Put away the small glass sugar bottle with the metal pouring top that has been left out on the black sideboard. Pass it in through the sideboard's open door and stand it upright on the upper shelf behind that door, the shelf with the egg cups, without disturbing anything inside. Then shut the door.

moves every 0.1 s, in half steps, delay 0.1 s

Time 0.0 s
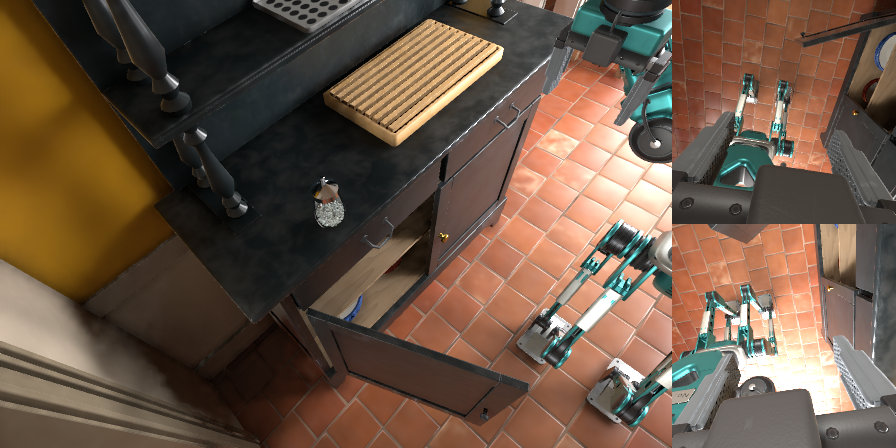C556 R575608361500600500432500573094e600588421 L589610291500600500432500573094e654590282

hold
R500500498495508493500
R501502494491520480500
R497502490482534469500
R494500485475546460500
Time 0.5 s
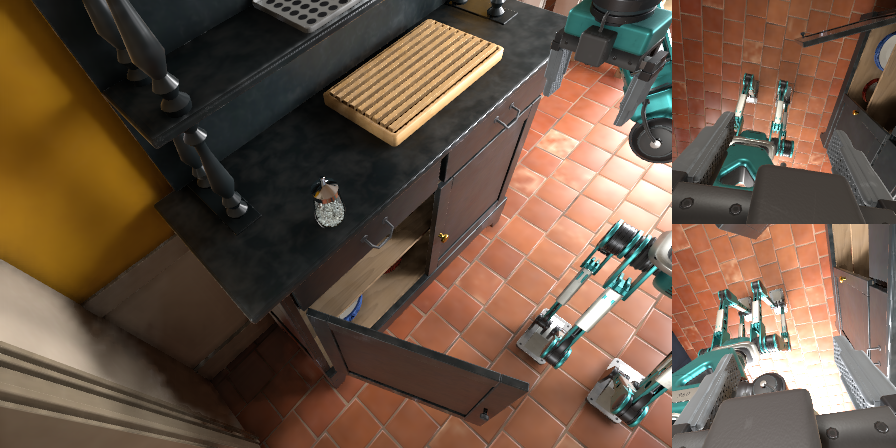C556 R575608361510599494441510580094e600588421 L589610291500600500432500573094e654590282

R490496486472552458500
R484492486470554457500
R478488485466554459500e493534531
R472486484464554458500
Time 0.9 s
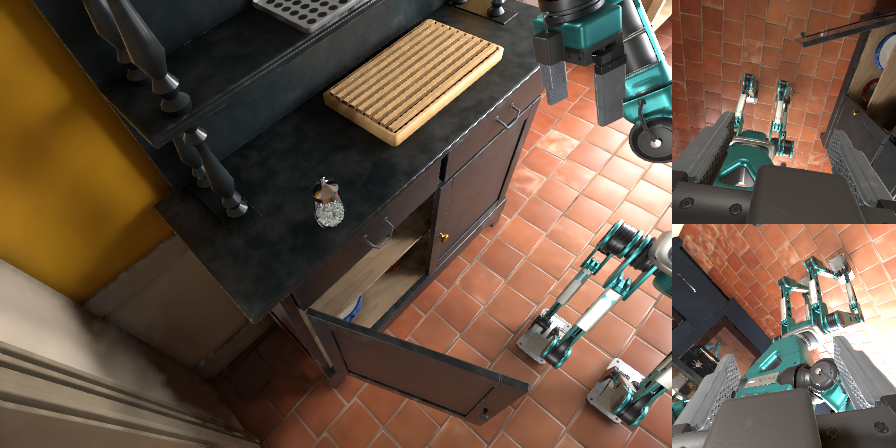C556 R572607357532588464484542589094e596594425 L589610291500600500432500573094e654590282

R468482481461554460500
R463478478459550462500
R459470476455548463500e497558538
R454466471451546465500
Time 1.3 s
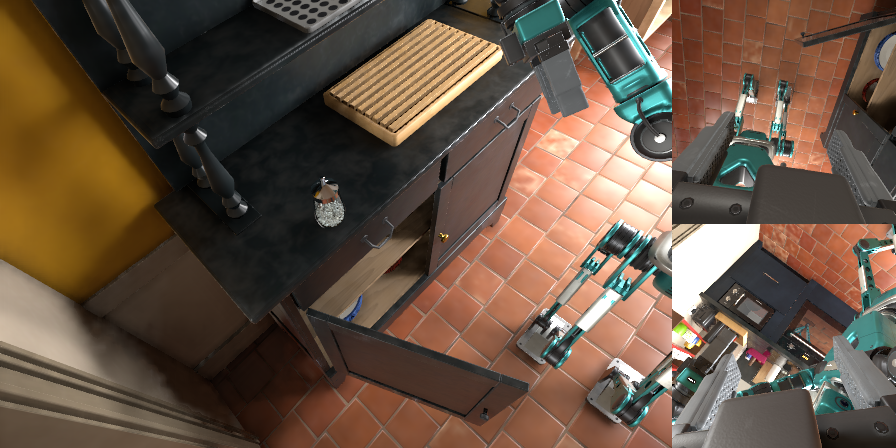C556 R565602353534560427534565569094e594604434 L589610291500600500432500573094e654590282

R450458467445542472500e499560534
R447448464440542481500
R446442466439544491500
R443440472437546499500
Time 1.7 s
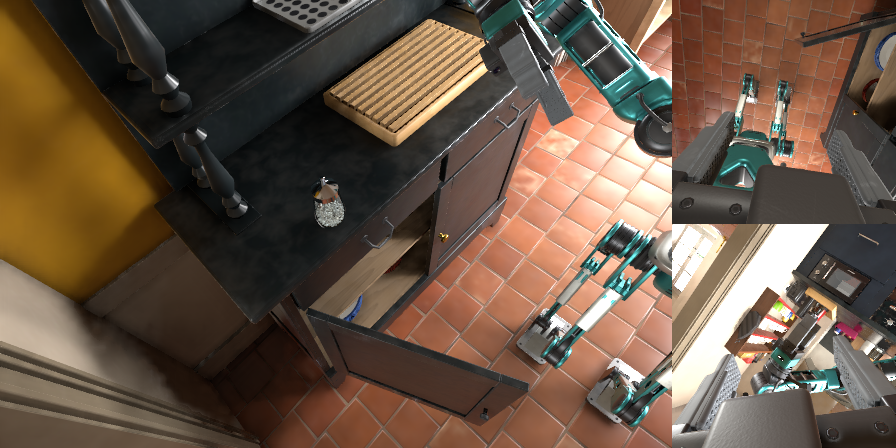C556 R554592345513517402563575521094e594617441 L589610291500600500432500573094e654590282

R442442482442550508500
R441446491445554514500
R437448499449556515500
R434452507450558511500
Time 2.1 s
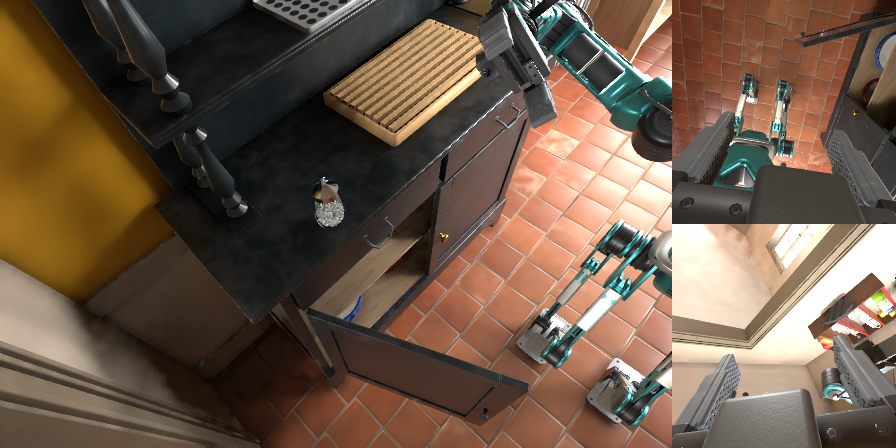C556 R541580342476473407555575464094e594628444 L589610291500600500432500573094e654590282

R434452511447556504500
R438450511441550500500
R444454508435538491500
R453462505430522484500
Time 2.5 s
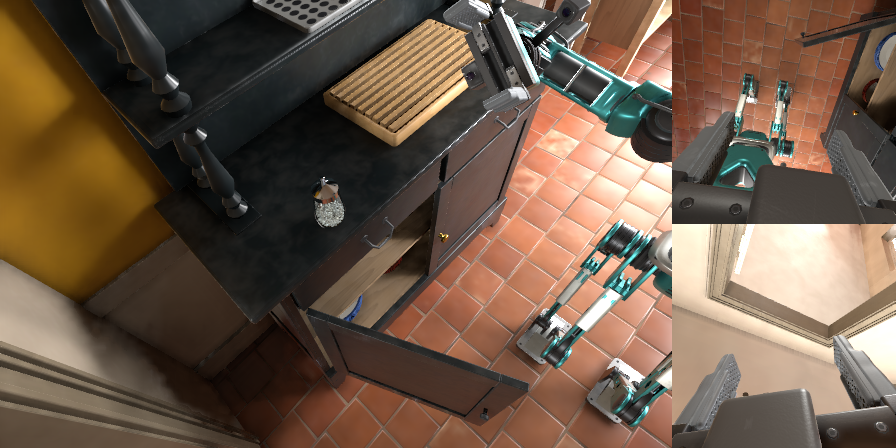C556 R527569343446440441532550420094e582636438 L589610291500600500432500573094e654590282

R459472504426510481500
R463484503426502479500
R467500501426496477500
R471514502426492477500
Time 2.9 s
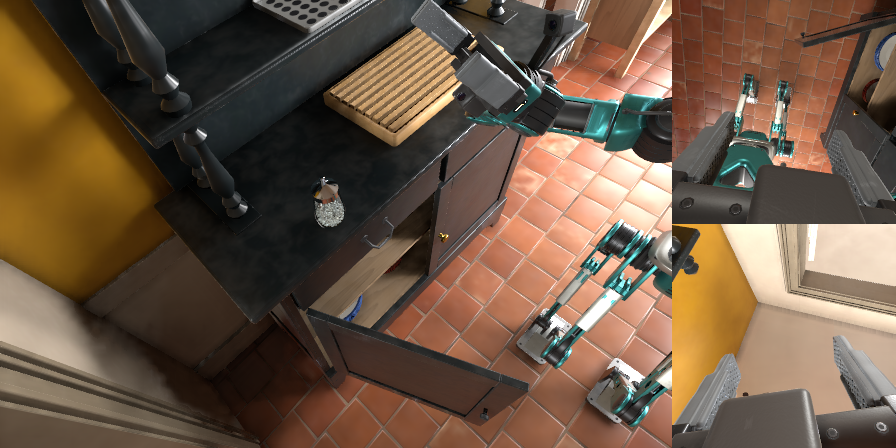C556 R518564344432429482531495405094e562649414 L589610291500600500432500573094e654590282

R473526502426490477500
R475536503426488479500
R478548501426488481500
R477556503426488481500
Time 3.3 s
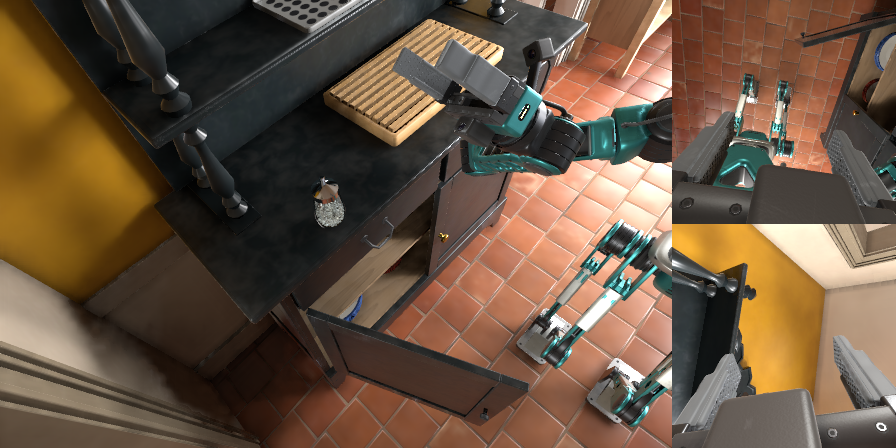C556 R513570344421440513533441427094e555658388 L589610291500600500432500573094e654590282

R477562505426490483500
R477566509425492485500
R476572511425492487500
R478578513425494489500
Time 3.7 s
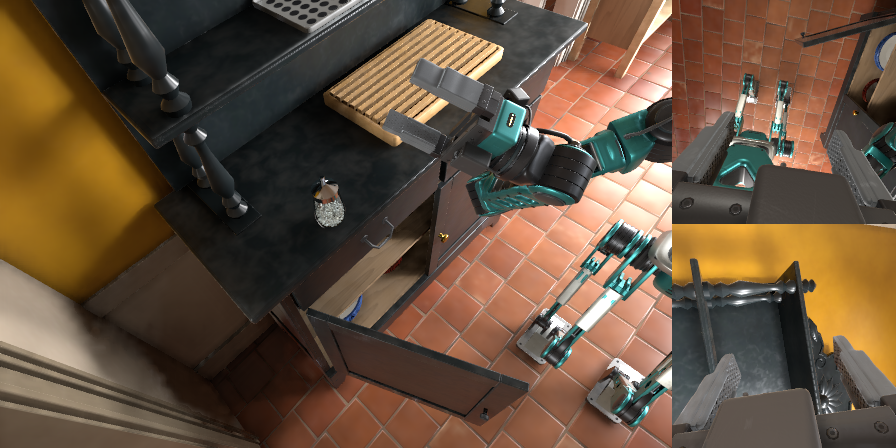C556 R507584346413464534528408474094e556665368 L589610291500600500432500573094e654590282

R479580517424498491500
R481580519424502493500e518522458
R480586523424506495500
R480592525424506495500
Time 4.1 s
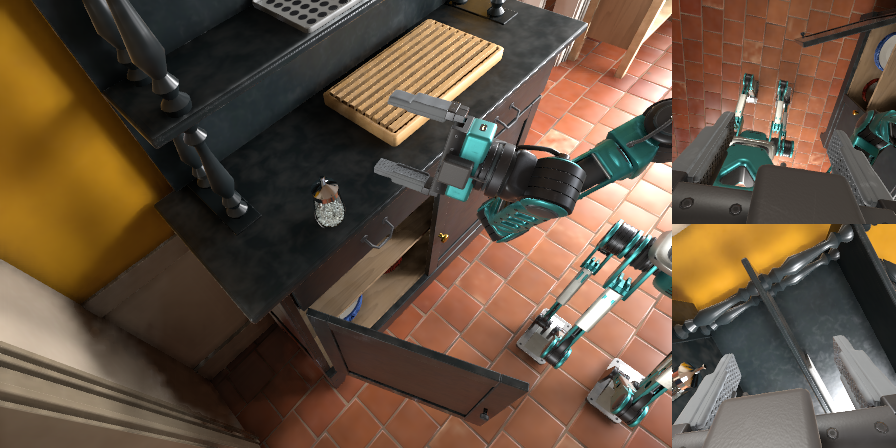C556 R503602349411493546522407530094e561671357 L589610291500600500432500573094e654590282

R480596525424508495500
R482598528424510495500
R484602528424510493500
R486606526424508491500
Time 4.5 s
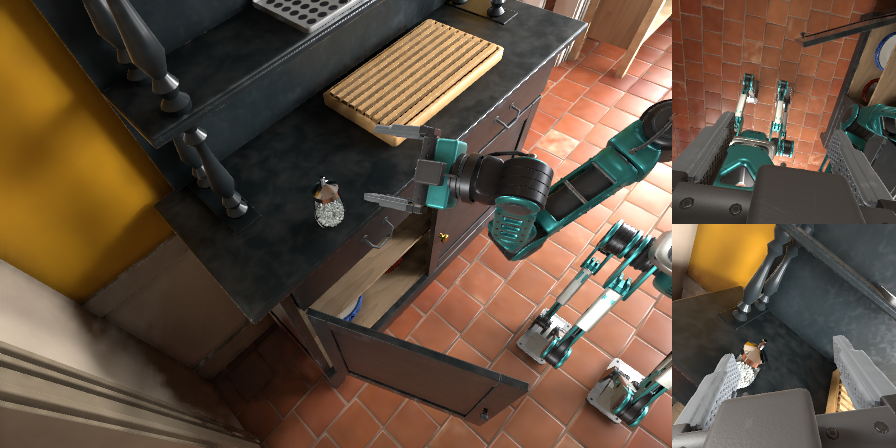C556 R499624356415525546523438575094e566677351 L589610291500600500432500573094e654590283

R490608525427508489500
R495608523429506490500
R499594518441504491500
R504570513457502492500
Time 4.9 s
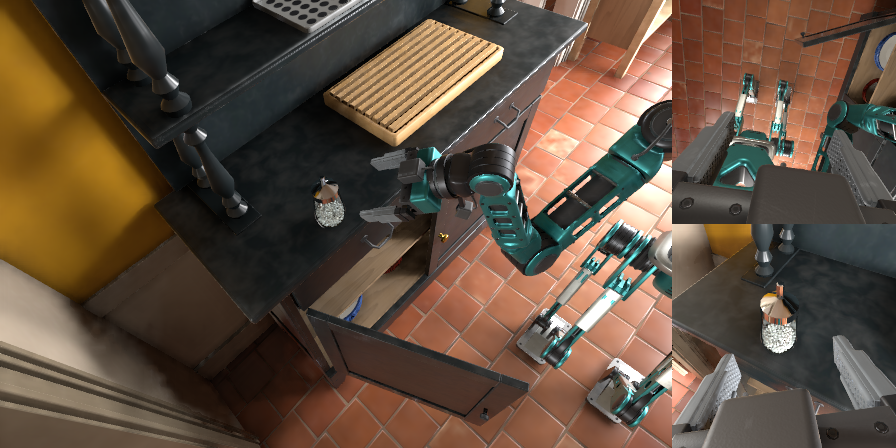C556 R497648361420552528524485596094e573684346 L589610291500600500432500573094e654590283

R507540507475502494500
hold
hold
hold
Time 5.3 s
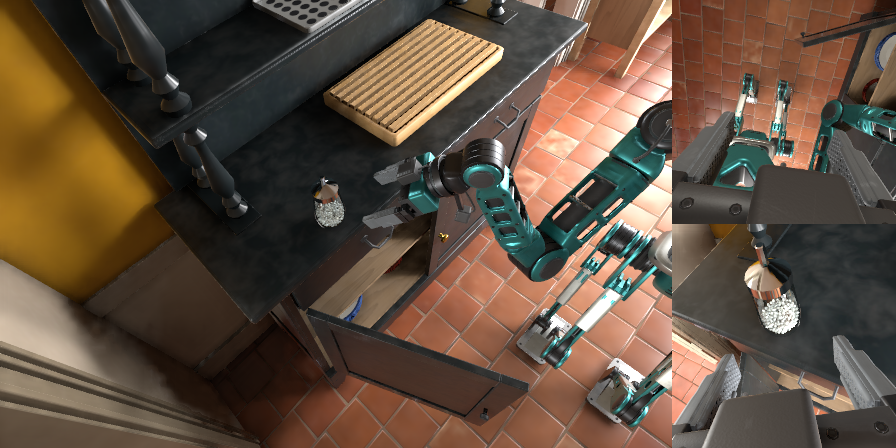C556 R498656362422559520525500597094e576687344 L589610291500600500432500573094e654590283

hold
R481510507
R460520512
R445524516
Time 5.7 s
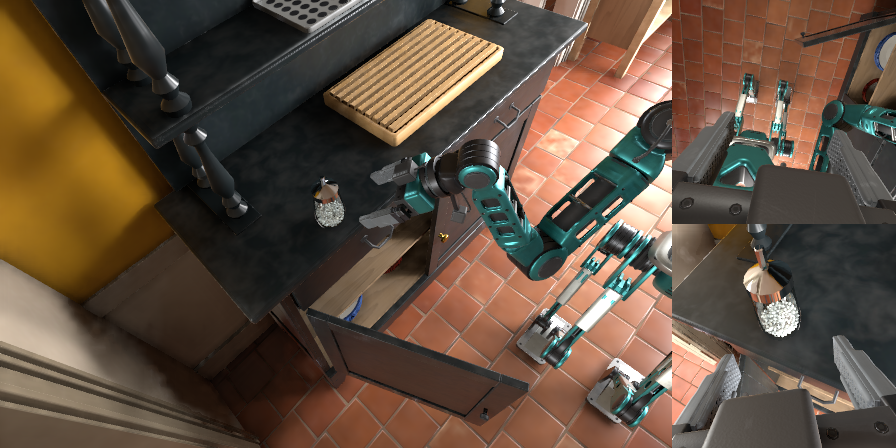C556 R495657363422559521525500597094e576687344 L589610291500600500432500573094e654590283

R437526515
R435524515
R437522515
R445514514
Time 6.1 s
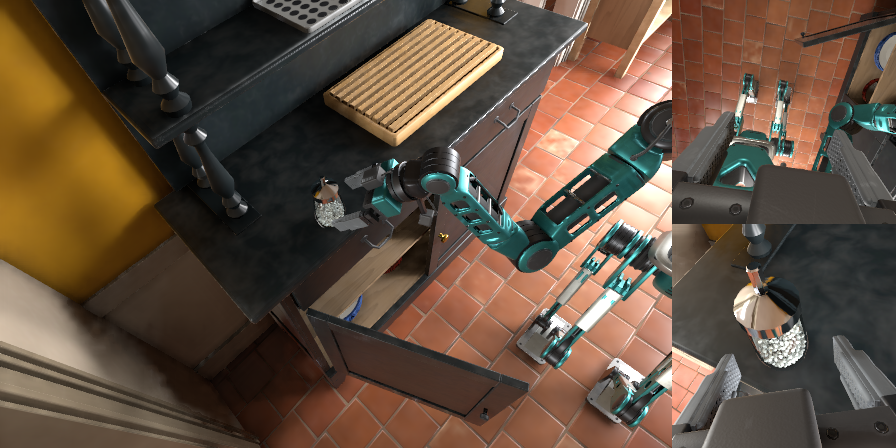C556 R481662366422559521525500597094e572686348 L589610291500600500432500573094e654590283

R452508511
R460504508
R469502508
R483500504
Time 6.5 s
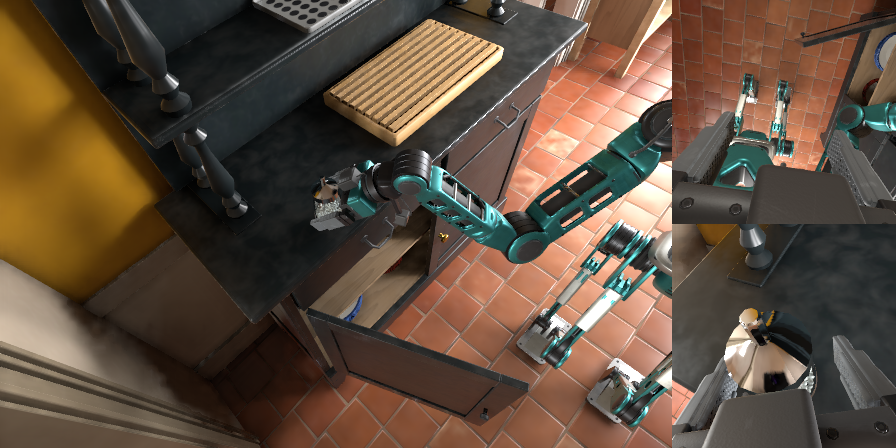C556 R471664369422559521525500597094e568682352 L589610291500600500432500573094e654590283

R496500501
hold
R500500500500500500494
hold
hold
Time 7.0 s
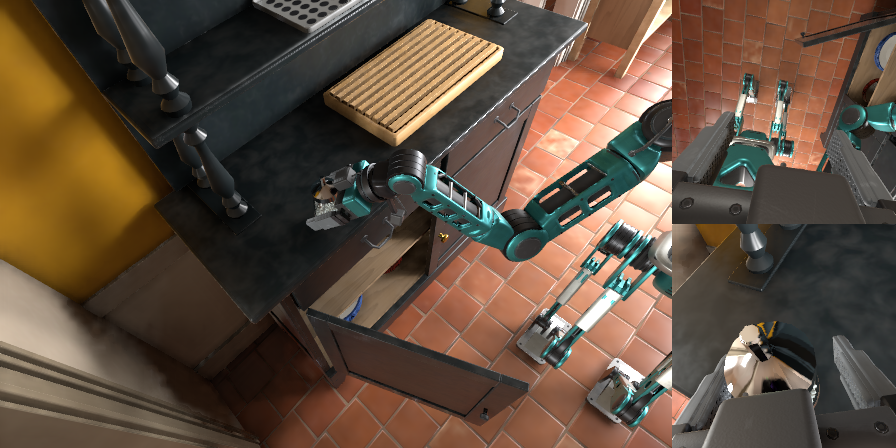C556 R470664369422559521525500597093e567681352 L589610291500600500432500573094e654590283

R500500500500500500494
hold
R500500500500500500494
hold
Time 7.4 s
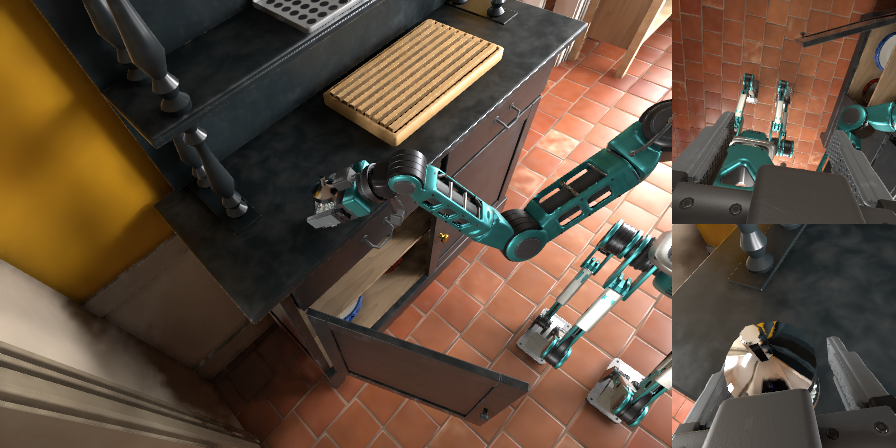C556 R470664369422559521525500597078e567681352 L589610291500600500432500573094e654590283

R500500500500500500494
hold
R500500500500500500494
hold
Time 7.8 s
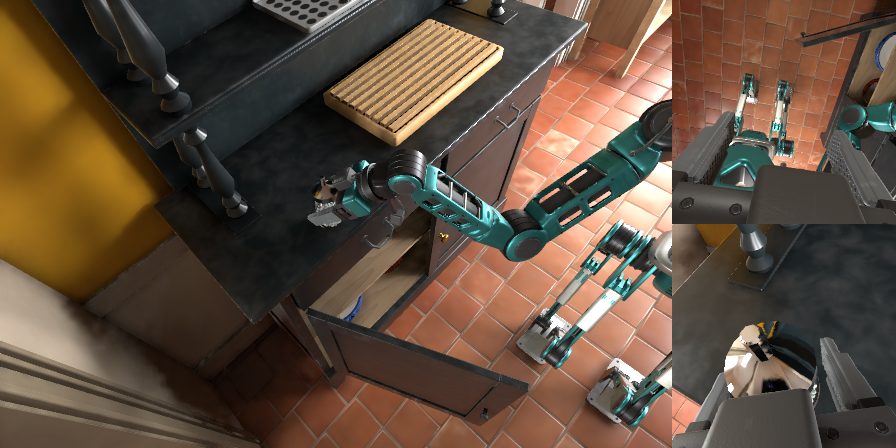C556 R470664369422559520525500597067e567681352 L589610291500600500432500573094e654590283

R500500500500500500494
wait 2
R500498500
R500492500500500500494
R502482500
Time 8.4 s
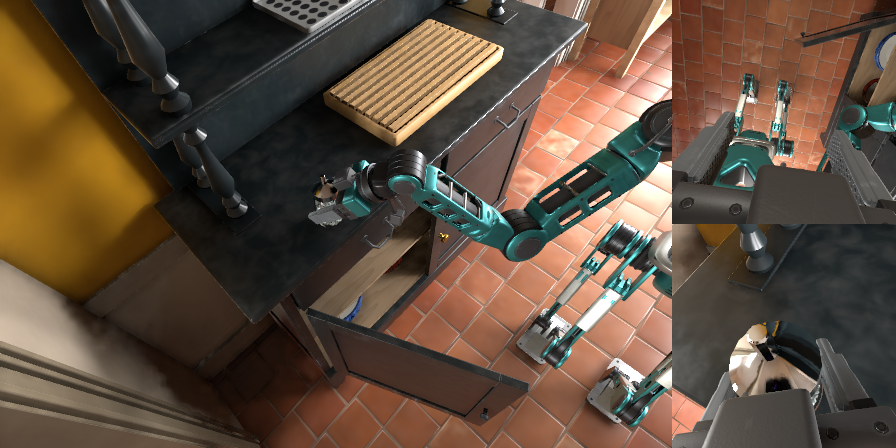C556 R470664369422559521525500597063e567681352 L589610291500600500432500573094e654590283

R502468500
R502460500
R502472500
hold
